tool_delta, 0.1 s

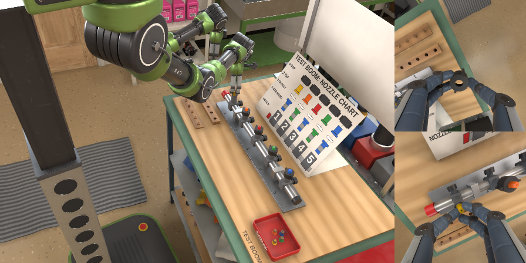R 179 902 1155, 1 99 -15, 4 -15 -99, 0, tips 0 -9 145, 12 12 148, -12 3 144. L 104 860 1340, 0 100 0, 19 0 98, 22, tips 0 20 144, 12 -20 146, -12 -19 146. Base. Camera 1904, 2 70 71, 100 -3 0

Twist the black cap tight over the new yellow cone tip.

R500500501t500500499i500499499m500499500 L500500500500500500485t500477489i500520492m500522490 B500500500
